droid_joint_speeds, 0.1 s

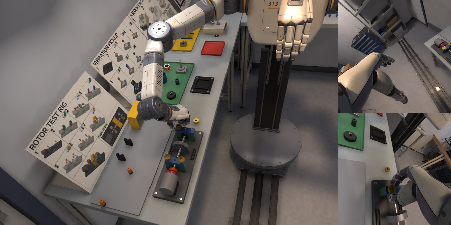R joints 85 44 -101 59 121 -102 -134, 537 -349 99, 0 0 -100, -85 53 0, 25, tips 15 26 124, 24 66 125, 6 67 125, -10 40 66, -21 39 59. L joints 107 12 -60 92 70 -115 70, 508 -7 487, 0 0 -100, -100 0 0, 96, tips 15 12 123, 21 -106 124, 4 -106 125, -13 -107 122, -28 -104 102. Torso joints 747. Base. Camera 1190 -36 948, -61 -32 -73, -30 94 -16

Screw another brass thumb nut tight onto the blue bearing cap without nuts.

[-0.04, 0.11, 0.07, 0.08, 0.10, 0.16, 0.35, 0.80, 0.001, 0.010, 0.000, 0.000, 0.000, 0.000, 0.000, -0.009, 0.000, 0.000, 0.000, 0.000, 0.000, 0.000, 0.000, 0.00, -0.01, 0.00, 0.00, 0.00, 0.00, 0.01, 0.00, 0.000, 0.000, 0.000, 0.000, 0.000, 0.000, 0.000, 0.000, 0.000, 0.000, 0.000, 0.000, 0.000, 0.000, 0.000, 0.000, 0.000, 0.000, 0.00]
